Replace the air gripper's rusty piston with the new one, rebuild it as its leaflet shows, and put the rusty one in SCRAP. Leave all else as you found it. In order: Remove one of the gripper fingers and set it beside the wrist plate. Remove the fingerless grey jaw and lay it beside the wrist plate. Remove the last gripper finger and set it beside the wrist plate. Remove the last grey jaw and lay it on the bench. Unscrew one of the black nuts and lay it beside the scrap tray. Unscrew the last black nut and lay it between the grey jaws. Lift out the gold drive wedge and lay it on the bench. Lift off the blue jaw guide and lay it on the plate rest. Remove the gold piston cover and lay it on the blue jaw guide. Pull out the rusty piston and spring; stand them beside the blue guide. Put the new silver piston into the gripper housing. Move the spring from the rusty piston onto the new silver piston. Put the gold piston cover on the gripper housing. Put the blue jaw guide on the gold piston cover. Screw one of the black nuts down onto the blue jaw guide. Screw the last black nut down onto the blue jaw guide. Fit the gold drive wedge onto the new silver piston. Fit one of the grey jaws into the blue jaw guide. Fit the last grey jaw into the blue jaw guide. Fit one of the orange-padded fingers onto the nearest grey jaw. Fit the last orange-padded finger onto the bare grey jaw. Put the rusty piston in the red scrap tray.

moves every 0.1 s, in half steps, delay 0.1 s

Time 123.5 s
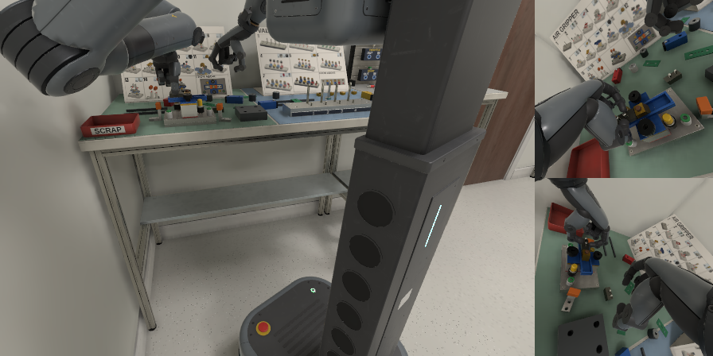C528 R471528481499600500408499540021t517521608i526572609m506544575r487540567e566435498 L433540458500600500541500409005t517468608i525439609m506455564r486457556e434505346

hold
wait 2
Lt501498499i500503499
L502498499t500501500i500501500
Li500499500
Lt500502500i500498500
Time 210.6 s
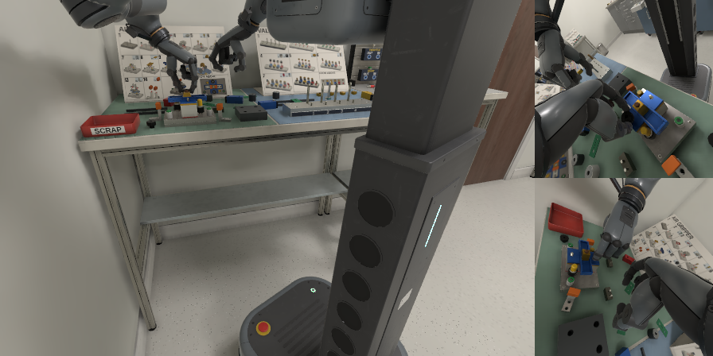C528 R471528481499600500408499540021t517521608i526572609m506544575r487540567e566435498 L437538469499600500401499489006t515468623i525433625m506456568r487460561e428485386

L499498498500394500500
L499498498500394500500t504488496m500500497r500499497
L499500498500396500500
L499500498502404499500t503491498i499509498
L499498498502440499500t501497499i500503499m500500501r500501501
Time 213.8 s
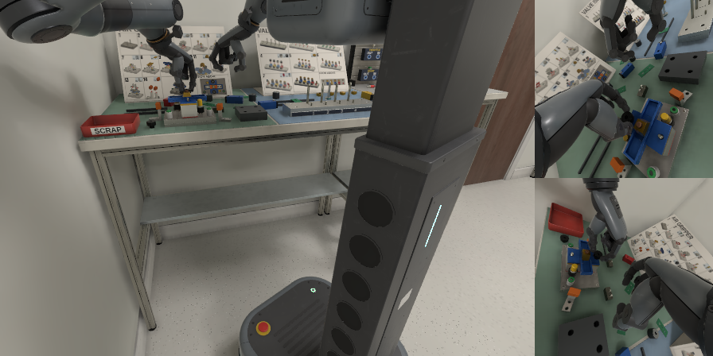C528 R471528481499600500408499540021t517521608i526572609m506544575r487540567e566435498 L438537468500600500469500405009t516469623i525433625m506455563r486457557e424490356

L497502503498574501500t500501500i500498500
L500502504500598500500t500502500i500498500
L502500504501608497500
L503498503501610497500
L505498502499610498500t501499500m500500505r500502505
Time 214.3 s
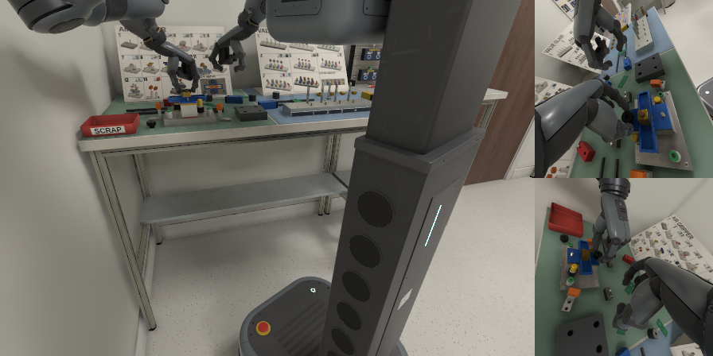C528 R471528481499600500408499540021t517521608i526572609m506544575r487540567e566435498 L437538469499600500414500450012t516472623i526430625m506456564r486457557e424486374

L505498502499610498500t501497500i500505500m500500511r500502510
L505498502499608498500t501499500i500501500
L504498500499578498500t501495499i500505499m500500504r500500504
L502498499498534501500t501491497i499509497m500500497r500500498
L501498497498478501500t501488497i499512497m500500497
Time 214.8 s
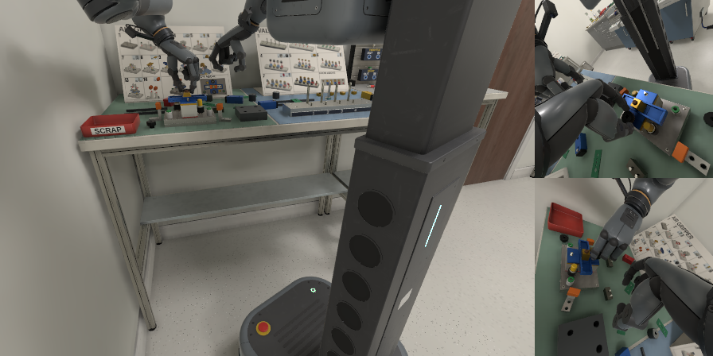C528 R471528482499600500408499540021t517521608i526572609m506544575r487540567e566435498 L438538469500600500404500529009t517470623i525432625m506456574r487459566e431483394

L498498496498428501500t500490497i499510497m500500497r500500497
L498498496500402500500t501489497i499510497m500500497r500500497e467518405
L498498496500394500500t503488497i499511497m500500497
L498498496500394500500m500500497r500500497
L498498496502394499500i499512497m500500497
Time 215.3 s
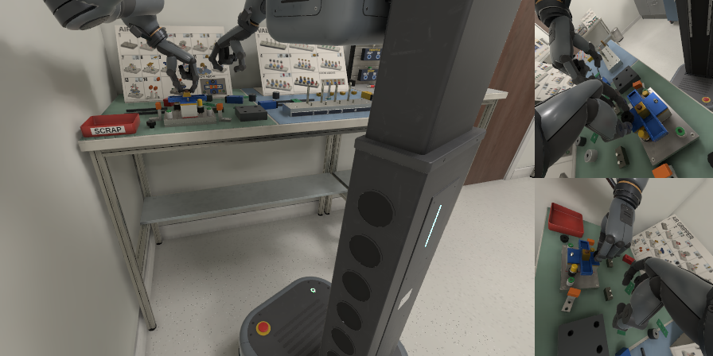C528 R471528481499600500408499540021t517521608i526572609m506544575r487540567e566435498 L437538469499600499409499458007t515468623i525433624m506456569r487460561e424487372

L498500496502396499500m500500497r500499497
L499500498500398500500i499512497m500500497
L502500499502424499500t502495499i500506499m500500499r500500499
L502498499502464499500t499500500i500500499m500500502r500501502
L501500502500516500500t500501500i500499500
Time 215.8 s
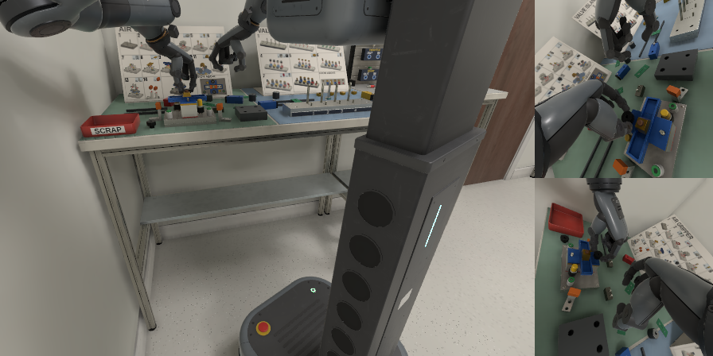C528 R471528481499600500408499540021t517521608i526572609m506544575r487540567e566435498 L437537468500600500468500405007t515468623i525433625m506456565r487459558e424489356

L499502503500566500500t500501500i500498500
L499500503500596500500t500501500i500498500
L502498504501606497500
L502498506501608497500
L503498503501608497500
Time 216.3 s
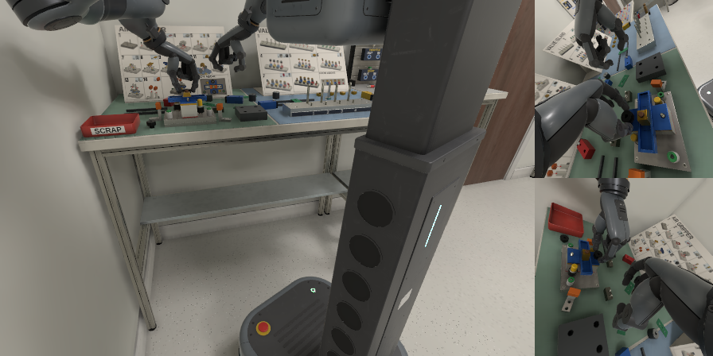C528 R471528481499600500408499540021t517521608i526572609m506544575r487540567e566435498 L437538469500600500416500446011t515470623i526429624m506456567r487460560e424486373

L505498502499608498500t502499500i500504500m500500508r500500507
L505498502500608500500i499509500
L504498500500584500500t502497499i500501500m500500506r500500505
L504498498498542501500t501492498i500505499m500500499r500499499
L499498498498490501500t501486496i499509497m500500497r500500497
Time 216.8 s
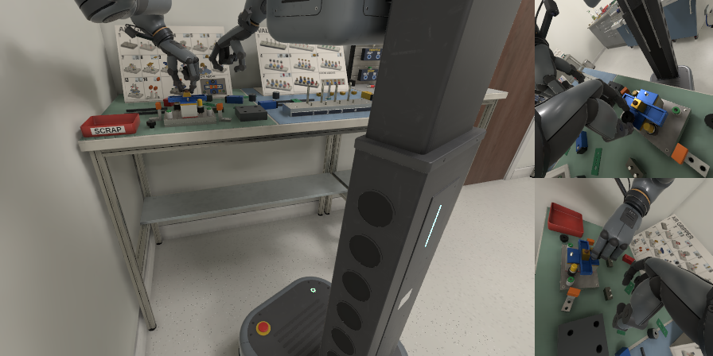C528 R471528481499600500408499540021t517521608i526572609m506544575r487540567e566435498 L438537469500600501403500526009t517470623i525432625m506456575r487460566e430483393

L499500498498438501500t500491498i499506498e477508445
L498498496500404500500t500496499i500502499m500500497r500500497
L498498496500394500500m500500497r500500497
L501498497500394500500t502495499i500504499m500500497
L501500497500394500500t502494499i499506499m500500497r500500497
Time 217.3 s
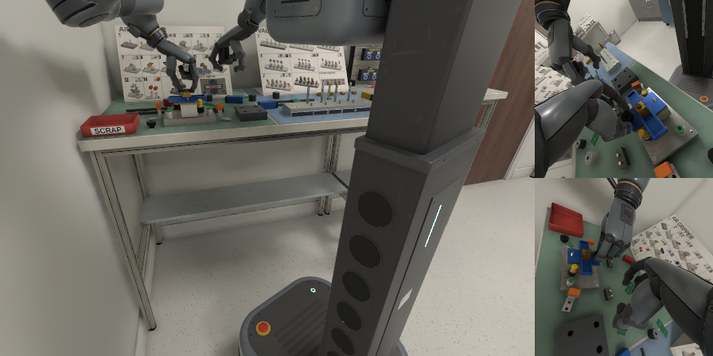C528 R471528481499600500408499540021t517521608i526572609m506544575r487540567e566435498 L437537469499600499408499462007t515468623i526431624m506456570r487460561e424486372

L501500497500396500500t502492498i499507498m500500497
L501500497502398499500t502491497i499508498m500500497r500499497
L502498499504418498500t502489496i499510497m500500497e511526448
L503498501504456498500
Lt503487497i499511498m500499498r500499499
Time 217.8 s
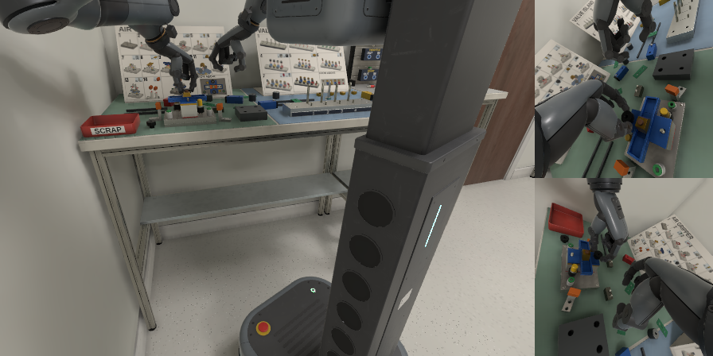C528 R471528481499600500408499540021t517521608i526572609m506544575r487540567e566435498 L437537468500600500467500405007t515468623i525433624m506456565r487459558e424490356

L501498502500498500500
hold
hold
Lt502492498i499505498
L499500503498506501500t500499500i500501500
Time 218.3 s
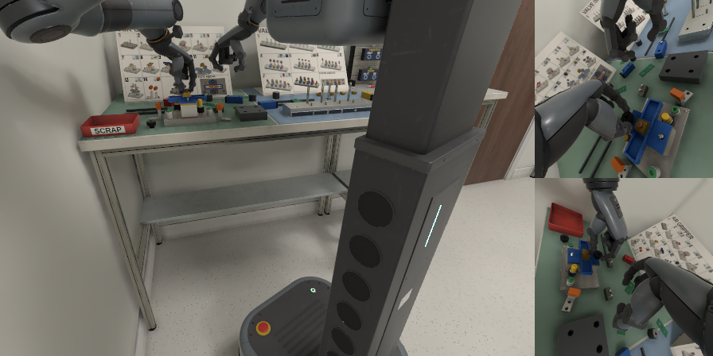C528 R471528481499600500408499540021t517521608i526572609m506544575r487540567e566435498 L437537468500600501470501405007t515468623i525433625m506455564r487458557e424490356

L499502503498542501500t500501500i500499500
L499500503500580500500t500502500i500499500
L500500504499600498500t500502500i500498500
L502500504499606498500t500503500i500498500
L503498503501608497500
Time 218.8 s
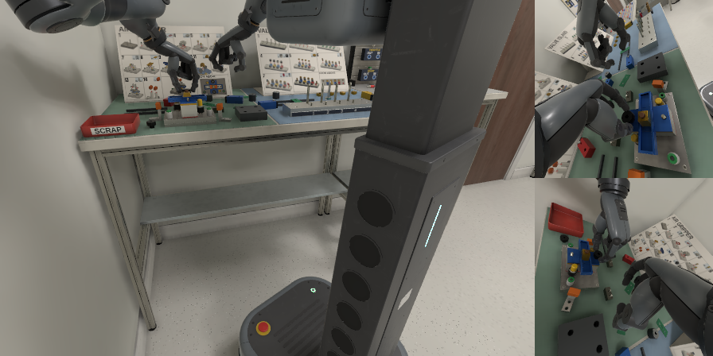C528 R471528481499600500408499540021t517521608i526572609m506544575r487540567e566435498 L437537469499600500423499437011t515471624i526430625m506455564r487458557e423487365

L504498500501610497500t502498500i500502500m500501511r500502510
L504498500500608500500i500505500
L505498502500602500500
L503498501497568499500t501499500i500501500
L502498499497524499500t501494498i500505498r500500499
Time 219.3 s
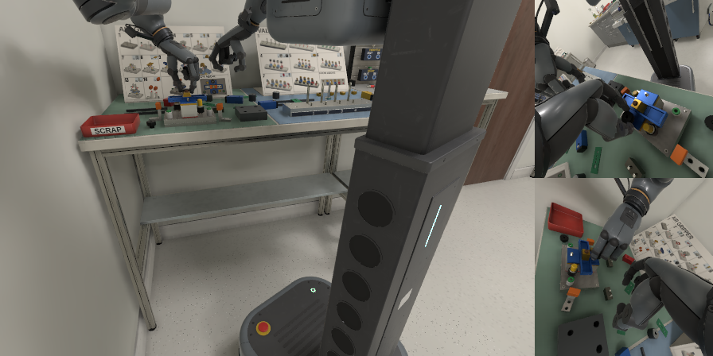C528 R471528481499600500408499540021t517521608i526572609m506544575r487540567e566435498 L438537469500600500404500528010t517471624i525432625m506456574r487460567e431483394

L499498498498468501500t500488497i499510497m500500497r500500497
L498500496500420500500t500488496i499511497
L498498494500398500500t501493498i500506499m500500497r500500497e468518401
L498498496500394500500i500505499m500500497r500500497
L499498498500394500500i499507498m500500497r500500497
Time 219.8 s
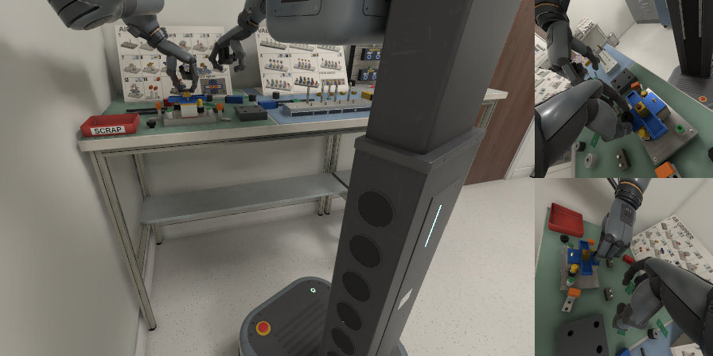C528 R471528481499600500408499540021t517521608i526572609m506544575r487540567e566435498 L437537469499600500407499464008t515468623i525432625m506456571r487460563e425486376

L499500498500394500500t503492498i499509498m500500497r500500497
L499500498500396500500t503490497i499510497m500500497r500500497
L501500497500402500500t502491498i499509498
L501498497502434499500t501496499i500503499m500501500r500500501
Lt500501500i500499500m500500502
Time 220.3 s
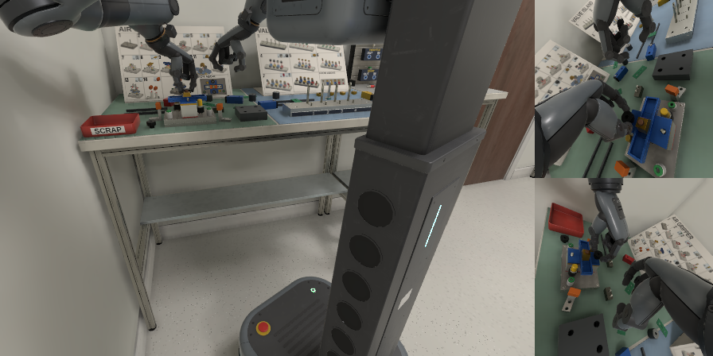C528 R471528481499600500408499540021t517521608i526572609m506544575r487540567e566435498 L438537468500600500466500406008t515469623i525433625m506456567r487460559e423488357

L498500501500526500500i500498500
L499500503500572500500t500502500i500498500
L500500504500598500500t500502500i500498500
L502500504502606499500
L503498503501608497500
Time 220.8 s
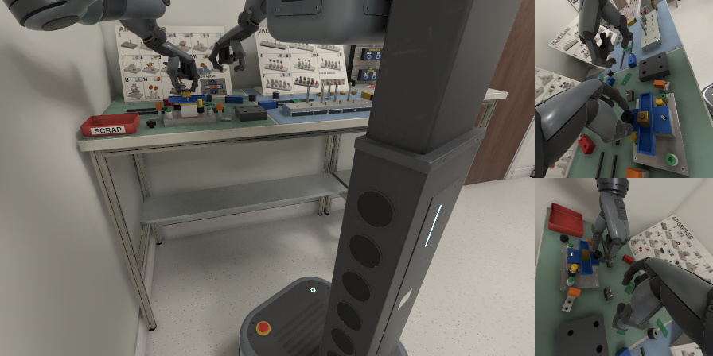C528 R471528481499600500408499540021t517521608i526572609m506544575r487540567e566435498 L437537469499600500419499441012t515471623i526429625m506456569r487460561e423486368

L505498502499610498500t502500500m500500506r500500506
L505498502499608498500t502497500i500506500
L505498502499606498500t501501500i499505500
L504498500500578500500t501497499i500504499m500500501r500500501
L502498499498534501500t501492498i500507498m500500497r500500497
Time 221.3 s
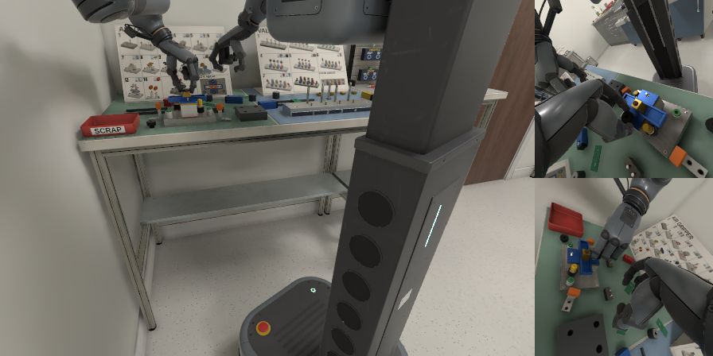C528 R471528481499600500408499540021t517521608i526572609m506544575r487540567e566435498 L438537469500600501404500527010t517471623i525432625m506456575r487460566e430483393

L498498496498478501500t501488497i499510497
L498500496498428501500t501490498i500509498m500500497r500500497e473510435
L497498497500400500500t501489497i499510497m500500497r500500497
L498498496500394500500t503489497i499512496m500500497r500500497
L498498496500392500500m500500497r500500497
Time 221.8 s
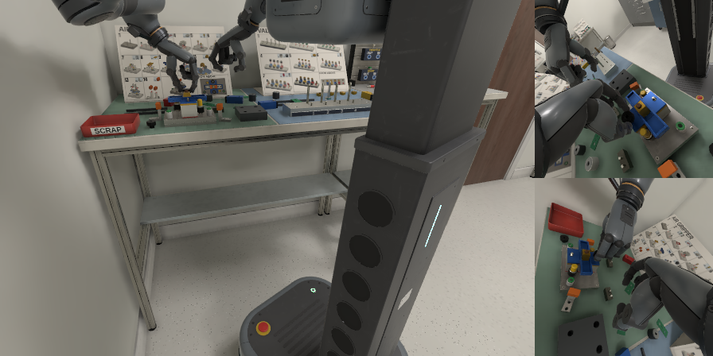C528 R471528481499600500408499540021t517521608i526572609m506544575r487540567e566435498 L437537469499600500405499468007t515468622i525433624m506456570r487460561e425485377

L498500496500394500500t504489497m500500497r500500497
L498500496500396500500m500500497
L500500496500396500500e502512426
L501498497504424498500m500500497r500499498e512528450
L502498499504464498500
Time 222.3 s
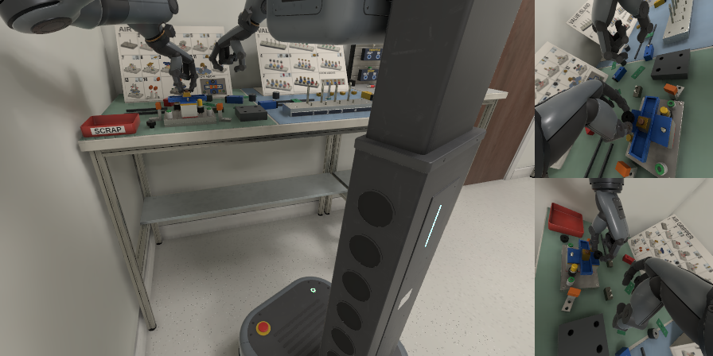C528 R471528481499600500408499540021t517521608i526572609m506544575r487540567e566435498 L437537468500600500465500406007t516468623i525433624m506456565r487460558e424489357

hold
Lm500499499r500498499
Li499511497
Lt502495499i500505499r500499500
Lt500501500i500499500m500501501r500501501
L500500500500526500500
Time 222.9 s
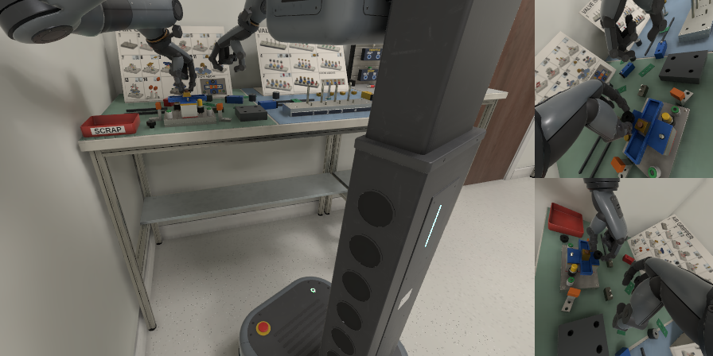C528 R471528481499600500408499540021t517521608i526572609m506544575r487540567e566435498 L437537468500600500469500405008t515469623i525433624m506455564r486458557e424490356

L501500502500566500500t500501500i500499500
L500500504500594500500t500501500
L500500504500604500500
L502498504499606498500
L503498501499606498500
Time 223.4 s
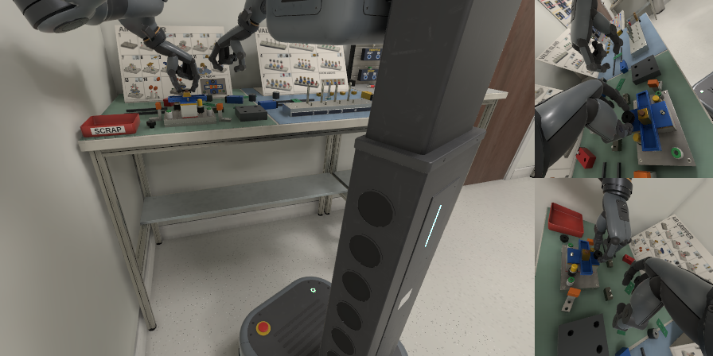C528 R471528481499600500408499540021t517521608i526572609m506544575r487540567e566435498 L437537469500600500410500455010t516471623i526431624m506456564r487458557e424486373

L504498500500608500500t501500501i500499501m500500511r500501509
L504500500500606500500t502497500i500504500m500500510
L502500499498582501500t502490498i499510498m500499505r500500504
L500498500498542501500t502486496i499513496m500500497r500500497
L499500498498490501500t501487496m500500497r500500497
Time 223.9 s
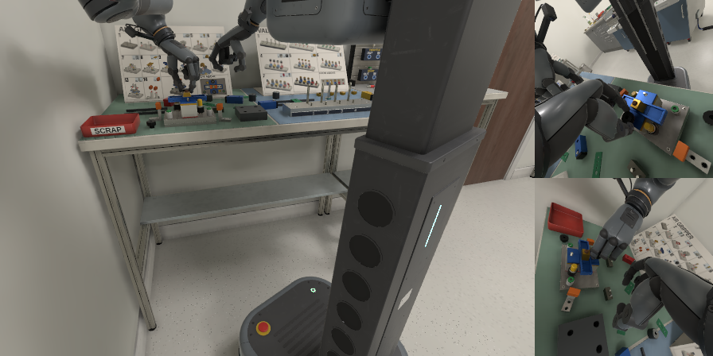C528 R471528481499600500408499540021t517521608i526572609m506544575r487540567e566435498 L438537469500600501405500531008t517469623i525433625m506456572r487459563e431483394

L499500498498436501500t501486496i499513496m500500497r500500497
L498498496498404501500m500500497r500500497e467516410
L497498497498392501500m500500497
L497500499500394500500m500500497r500499497
L500500500500394500500
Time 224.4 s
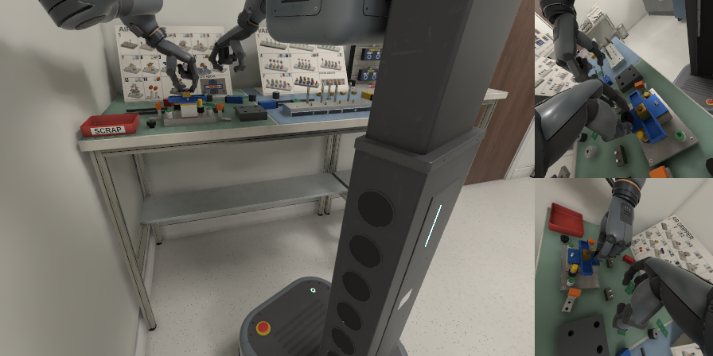C528 R471528481499600500408499540021t517521608i526572609m506544575r487540567e566435498 L437537468500600499412499453007t515468623i525434624m506456567r487459559e424487373

L499500498500396500500t504487496m500500497r500499498
L497500499501396502500
L500500500502416499500t502493498i500507498m500500499
L500500500502456499500t499499500i500501500m500500502r500500501
L498500501500504500500t499501500i500499500m500500502
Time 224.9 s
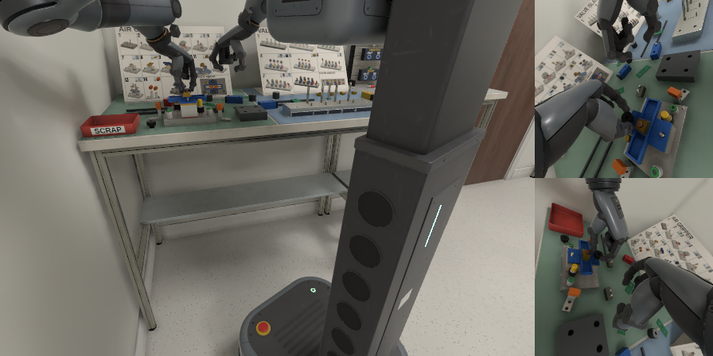C528 R471528481499600500408499540021t517521608i526572609m506544575r487540567e566435498 L438537468500600500467500405008t516469623i525434624m506456564r487458557e423488357

L496502502500556500500t500501500i500498500
L497500503500590500500t500502500i500498500
L500498504500604500500
L503498503499608498500i500499500
L505498502499608498500
